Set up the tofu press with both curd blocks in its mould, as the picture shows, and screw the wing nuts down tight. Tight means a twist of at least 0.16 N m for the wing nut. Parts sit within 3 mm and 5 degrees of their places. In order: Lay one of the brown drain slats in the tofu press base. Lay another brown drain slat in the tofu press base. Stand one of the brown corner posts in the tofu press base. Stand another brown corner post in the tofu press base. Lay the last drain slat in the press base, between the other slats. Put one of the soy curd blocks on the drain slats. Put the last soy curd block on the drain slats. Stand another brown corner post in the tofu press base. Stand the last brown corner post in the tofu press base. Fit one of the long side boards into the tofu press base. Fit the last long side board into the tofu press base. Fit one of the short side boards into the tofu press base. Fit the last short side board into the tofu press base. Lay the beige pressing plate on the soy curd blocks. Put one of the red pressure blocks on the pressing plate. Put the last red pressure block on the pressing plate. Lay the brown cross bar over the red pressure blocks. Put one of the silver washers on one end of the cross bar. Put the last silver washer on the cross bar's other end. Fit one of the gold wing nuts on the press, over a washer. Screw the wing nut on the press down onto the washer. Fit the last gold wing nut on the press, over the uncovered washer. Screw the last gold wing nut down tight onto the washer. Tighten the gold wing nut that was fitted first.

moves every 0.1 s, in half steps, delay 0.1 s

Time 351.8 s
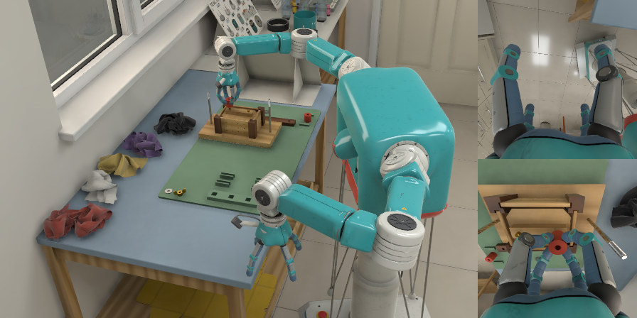C534 R475765738501600500458500591021t500483623i518500623m500518623r483500623e546716749 L505750507500600500446500584126t500573623i573500623m500427623r427500623e565701466

hold
R503498499
R503496499
hold
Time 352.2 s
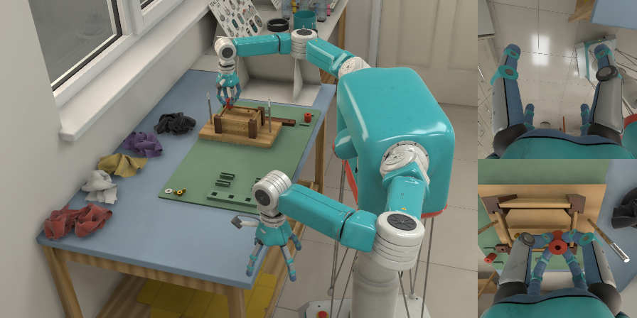C534 R475766738501600500458500591021t500483623i518500623m500518623r483500623e546717749 L505750507500600500446500584126t500573623i573500623m500427623r427500623e565701466

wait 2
R499498502m501480490
R501498503m501480490
R501496503m501480490
Rm501480490
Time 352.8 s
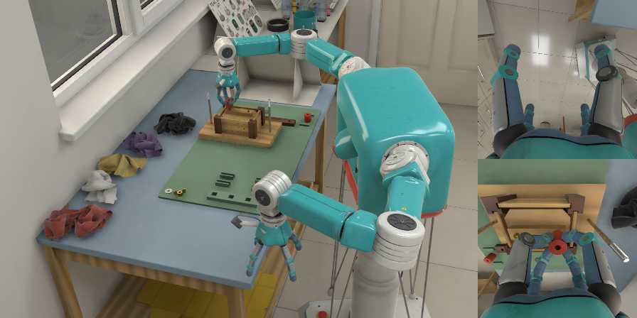C534 R475766738501600500458500591021t500483623i518500623m500518623r483500623e546717749 L505750507500600500446500584126t500573623i573500623m500427623r427500623e565701466

R502496501m501480490
Rm501480489
Rm501480489
Rm501480489
Rm501480490
Rm501480490
Rm501480490
Rm501480489
Rm502480489
R501498498m502480489
R501500498m502480490
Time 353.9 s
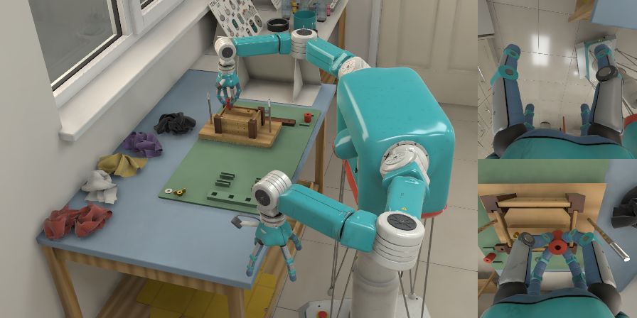C534 R475766738501600500459500591021t500483623i518500623m500518623r483500623e546717749 L505750507500600500446500584126t500573623i573500623m500427623r427500623e565701466

R502502501m502480490
R502502501m502480490
R502502501m502480489
R502504501m502480489
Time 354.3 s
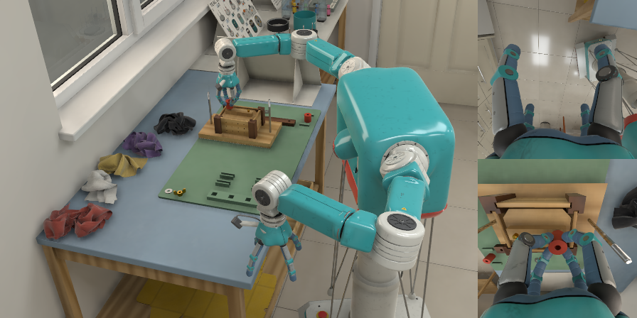C534 R475767738501600500458500591021t500483623i518500623m500518623r483500623e546717749 L505750507500600500446500584126t500573623i573500623m500427623r427500623e565701466

R503502499m502480489
R502502501m502480490
R502502501m502480490
Rm502480490
